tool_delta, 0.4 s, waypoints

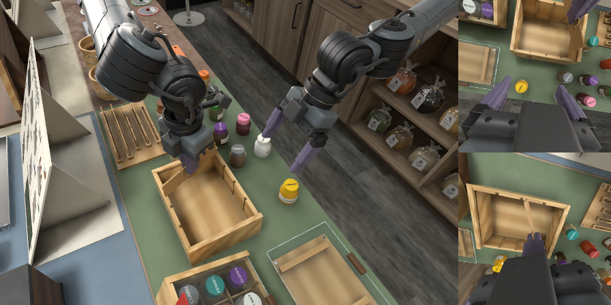R -74 485 366, 0 100 0, -77 0 64, 2. L 118 456 390, -37 91 -19, -45 0 89, 94. Base. Camera 1415, 1 77 64, 100 -1 0

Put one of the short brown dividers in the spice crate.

R527414509500500543498 L500500500 B500500500
